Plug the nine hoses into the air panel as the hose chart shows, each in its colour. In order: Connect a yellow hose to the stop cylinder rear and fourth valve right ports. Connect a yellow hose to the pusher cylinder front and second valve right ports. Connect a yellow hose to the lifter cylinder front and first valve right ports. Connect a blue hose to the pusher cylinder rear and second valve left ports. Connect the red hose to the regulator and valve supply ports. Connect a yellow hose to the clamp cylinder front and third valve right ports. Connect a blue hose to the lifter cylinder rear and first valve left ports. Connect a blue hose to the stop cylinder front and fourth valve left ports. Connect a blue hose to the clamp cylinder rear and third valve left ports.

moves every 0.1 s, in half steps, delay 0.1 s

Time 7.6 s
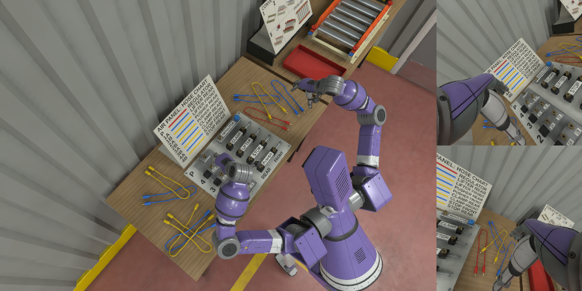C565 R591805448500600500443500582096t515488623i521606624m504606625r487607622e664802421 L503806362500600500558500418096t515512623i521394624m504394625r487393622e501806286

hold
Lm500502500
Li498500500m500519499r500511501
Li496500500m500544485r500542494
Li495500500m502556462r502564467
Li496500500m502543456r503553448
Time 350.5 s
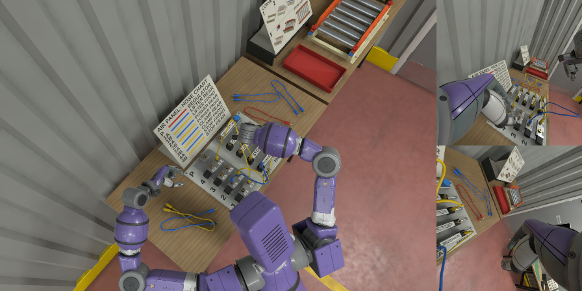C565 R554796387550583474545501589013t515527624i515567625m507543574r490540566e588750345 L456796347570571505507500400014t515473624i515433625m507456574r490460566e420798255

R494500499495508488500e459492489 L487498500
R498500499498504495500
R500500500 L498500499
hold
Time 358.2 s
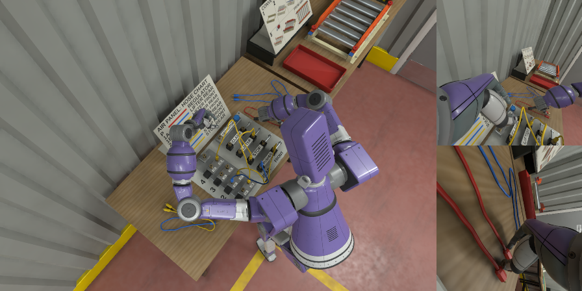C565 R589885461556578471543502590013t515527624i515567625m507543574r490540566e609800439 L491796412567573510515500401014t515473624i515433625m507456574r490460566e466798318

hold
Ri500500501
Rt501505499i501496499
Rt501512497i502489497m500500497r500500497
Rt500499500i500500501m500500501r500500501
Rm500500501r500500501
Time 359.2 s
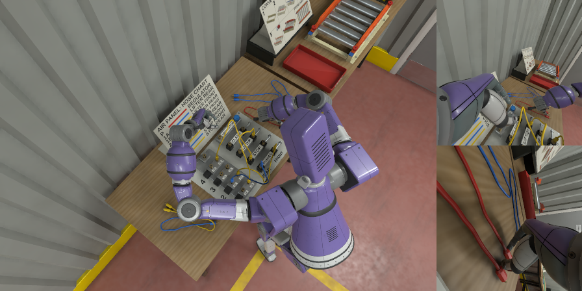C565 R588885461556578472543502590012t515526624i515563625m507543574r490540566e608800439 L491796412567573510515500401014t515473624i515433625m507456574r490460566e466798318

Ri499508501
Rt500504500i499502501
Rt500506500i500497501
R502502501
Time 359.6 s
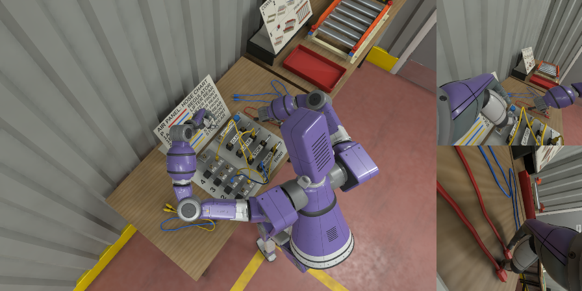C565 R588885461556578472543502590013t515527624i515566625m507544574r490540566e608800439 L491796412567573510515500401014t515473624i515433625m507456574r490460566e466798318

R501502498t500505500i501494500
Rt500505500i501492500
Ri501492499
Ri501491499
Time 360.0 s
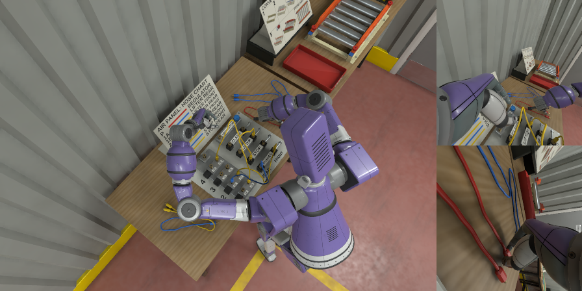C565 R588885462556578472543502590005t515533625i515563626m507544574r490540566e609800439 L491796412567573510515500401014t515473624i515433625m507456574r490460566e466798318

Rt501512496i503484495m500500499r500500498
Rt503525490i505473488m500500497r500500497
Rt505535482i508464480
R501504498t504534483m500500497r500500497
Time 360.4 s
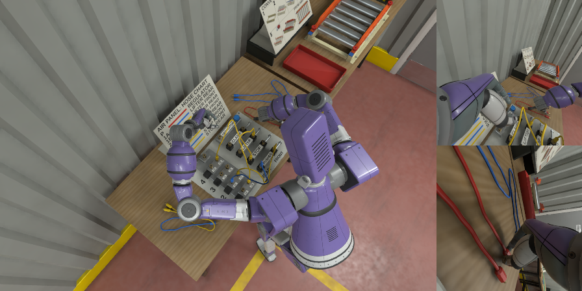C565 R589885462556578472543502590002t515535624i516560626m507544573r490540565e609800439 L491796412567573510515500401014t515473624i515433625m507456574r490460566e466798318

Rt504534483i507464481m500500497r500500497
Rt505534483m500500497
R501502498m500500497r500500497
R501498498500500500500
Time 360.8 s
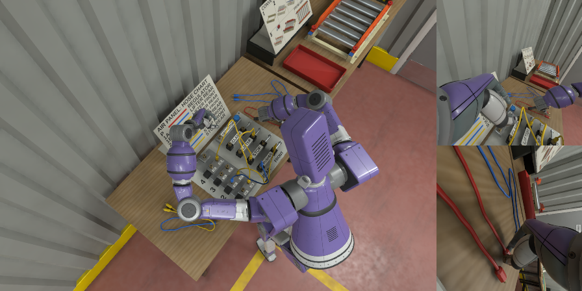C565 R589885462556578472543502590001t515536624i516559626m507544570r490540561e609800439 L491796412567573510515500401014t515473624i515433625m507456574r490460566e466798318

R501490498m500500497r500501497
R500478500501498498500t504530485i506467483m500500497r500501497
R499466502t503523491i505475489m500500497
R496460503502494496500t502516494i503482493m500500497r500501498
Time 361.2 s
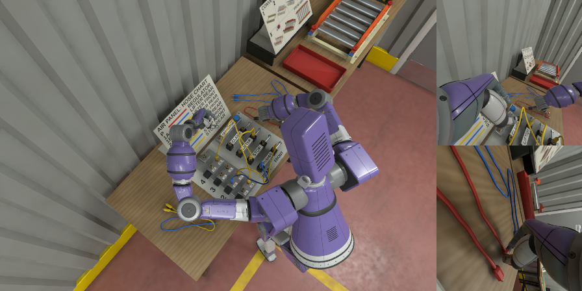C565 R589883461556578472543501590001t515536624i516559626m507544566r490541558e609798439 L491796412567573510515500401014t515473624i515433625m507456574r490460566e466798318

R496458504501488494500m500500497
R495458506498480490500m500501498r500501499
R495462506496474489500r500502499
R492468507497470487500e490468493
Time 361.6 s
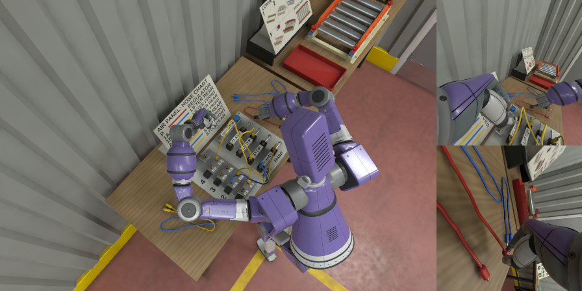C565 R588874462562575477535500594001t515535624i516559626m507544563r490542556e610793439 L491796412567573510515500401014t515473624i515433625m507456574r490460566e466798318

R492472507496466485500
R491472509497464483500
R491472509499464484500
R492474507501464485500 L500500500
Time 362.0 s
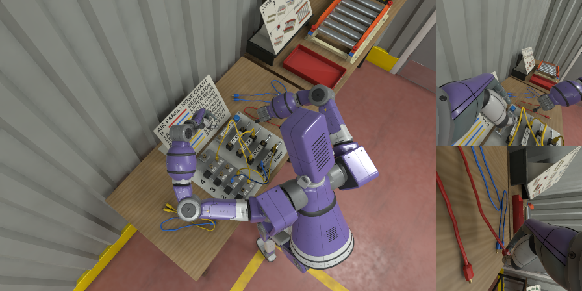C565 R587867465573568492512500599002t515535624i516559626m507545563r490544555e608787437 L491796412567573510515500401014t515473624i515433625m507456574r490460566e466798318

R492476507501464485500
R492474507501464485500
R493474505502464483500
R495474506503464484500e508482497
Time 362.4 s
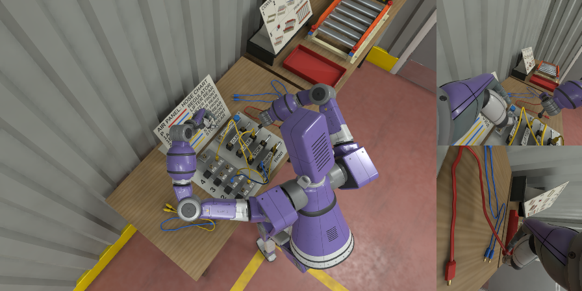C565 R585862467579559512485499599002t515535624i516559626m507545563r490544555e607782436 L491796412567573510515500401014t515473624i515433625m507456574r490460566e466798318

R495474506505464485500e513486500
R495474506507466486500e516480499
R496474507507466486500e518484500
R496474507507466486500e525492503
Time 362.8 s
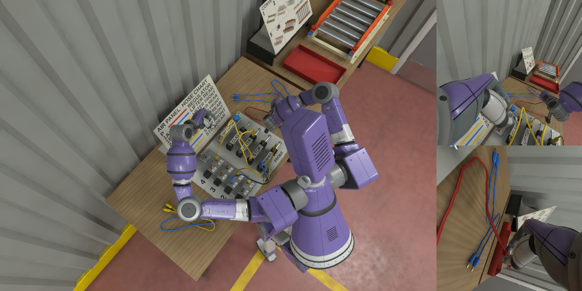C565 R584855469579549536460499591002t516535624i516559626m507545563r490544555e609778435 L491795412567573510515500401014t515473624i515433625m507456574r490460566e466798318

R496472509509464487500e533494505
R496472509512466486500e535494506
R496466509512466484500e531498504
R495460511515468483500e539496506
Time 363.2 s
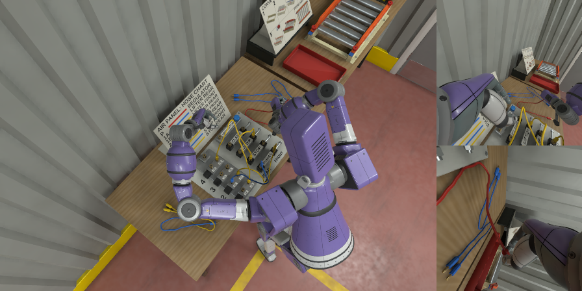C565 R583849472572538558438499578002t516535624i516559626m507545563r490544555e615777436 L491796412567573510515500401014t515473624i515433625m507456574r490460566e466798318

R495460511517470484500e541504507
R496458512520472483500t503519493i503480492e546504507
R496452513521472484500t503522492i504477491e545506504
R496450513523472485500t503521492i504478491e552504503
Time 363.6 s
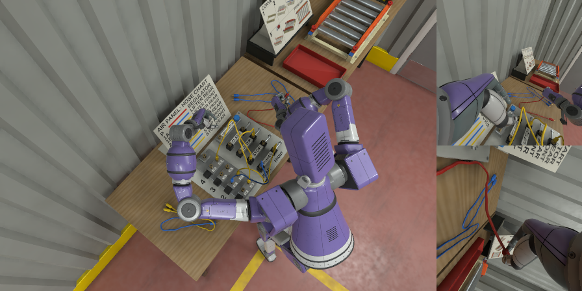C565 R581840475561522576422499562002t516535624i516559626m507545563r490544555e624777437 L491796412567573510515500401014t515473624i515433625m507456574r490460566e466798318

R496452513525472486500t501517494i503482493e556506503
R496452513525472486500t502520493i503478491e562508501
R497450516526472488500t504523491i496474488e563510498
R497452516526472488500t507526489i500471486e567514495
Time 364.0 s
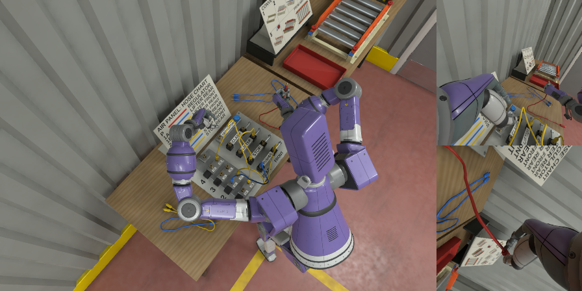C565 R580829478545502589411499545001t513536624i521559626m507545563r490544555e635778438 L491795412567573510515500401014t515473624i515433625m507456574r490460566e466798318

R497450516527472491500t509528487i498468483e575518492
R495448515526472493500t512532485i504466482e577522489
R496446518526472493500t511534483i506465481e572524484
R496440518525476495500t508534483i507466482e571522482
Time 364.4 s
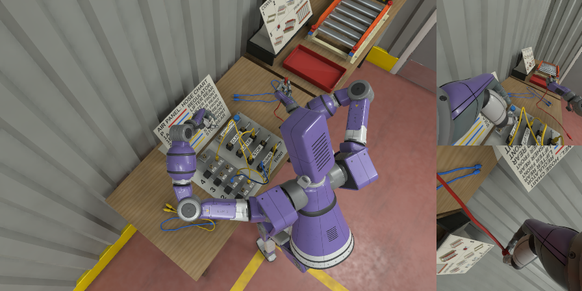C565 R578817482526482595404499526001t515536624i516558626m507545563r490544555e650782436 L491796412567573510515500401014t515473624i515433625m507456574r490460566e466798318

R496432518522478495500t503535482e569522478
R494426517520480496500t497525486i506474484e560522478
R493418519519482498500t495523487e546518480
R496432518515486501500t490496503i499502502m499499512r500496511e537514485
